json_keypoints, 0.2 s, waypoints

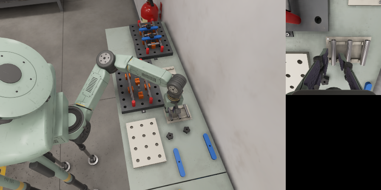R 713 45 57, 0 0 -100, 100 0 0, 28. Base. Camera 462 -431 1006, 11 54 -84, 98 -20 0
{"arm": {"points": [712.5, 45.1, 176.7, 688.6, 44.8, 56.6, 736.5, 44.8, 56.7]}, "base": [0.0, 0.0, 0.000]}

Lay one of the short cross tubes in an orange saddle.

{"arm": {"points": [712.4, 45.3, 160.7, 688.6, 44.8, 40.6, 736.5, 44.7, 40.7]}, "base": [0.0, 0.4, 0.000]}
